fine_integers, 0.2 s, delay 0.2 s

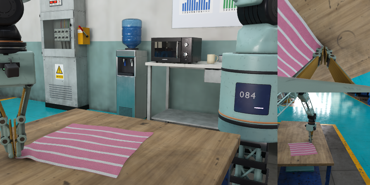R 813 -479 773, 0 0 -100, 81 -58 0, 2. Camera 1193 95 1026, -86 -48 -18, -49 87 0
81320,-47874,77315,27920,14391,-17,189

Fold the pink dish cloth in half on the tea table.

79812,-46718,78629,28463,12836,-556,233
